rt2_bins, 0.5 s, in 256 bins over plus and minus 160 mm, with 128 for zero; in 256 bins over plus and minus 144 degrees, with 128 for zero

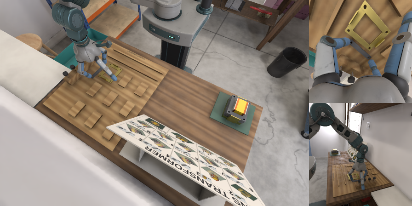R 508 -139 37, 0 0 -100, 100 -8 0, 82, tips 0 -51 157, 124 0 138, 0 51 158, -124 0 138. Base. Camera 758 335 617, -37 -21 -91, -51 86 1

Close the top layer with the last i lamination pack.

0 129 128 121 128 128 128 123 128 128 128 128 128 128 128 128 128 128 128 128 128 128 128
